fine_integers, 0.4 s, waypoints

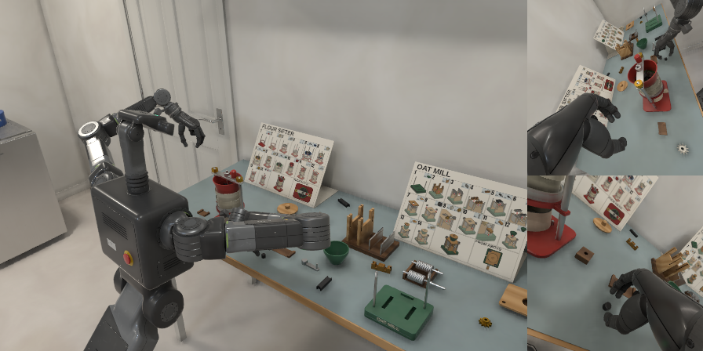R 376 -125 36, 4 2 -100, 100 -1 4, 35, tips 15 21 124, 23 72 125, 7 71 125, -10 40 66, -21 39 60. L 456 345 306, 0 0 -100, -56 83 0, 36, tips 15 -21 125, 24 -72 126, 6 -72 125, -10 -40 66, -21 -39 60. Base. Camera -492 -1056 991, 62 64 -46, 70 -71 -6
37646,-12462,3646,22188,22010,744,3504,1471,2150,12409,2340,7166,12512,651,7141,12527,-1010,4003,6594,-2094,3942,5981,45605,34476,30601,-9218,30004,46,3624,1489,-2077,12460,2381,-7200,12555,631,-7202,12537,-1018,-4007,6564,-2142,-3905,5981,0,0,0

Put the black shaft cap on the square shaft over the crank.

37634,-12493,2472,22192,22011,737,2580,1527,2596,12358,2340,6944,12510,650,6748,12472,-1012,3999,6489,-2083,3944,5890,45621,34465,30593,-9216,30001,51,3644,1482,-2087,12461,2376,-7139,12562,634,-7207,12533,-1018,-4008,6573,-2093,-3879,5946,-4,4,0
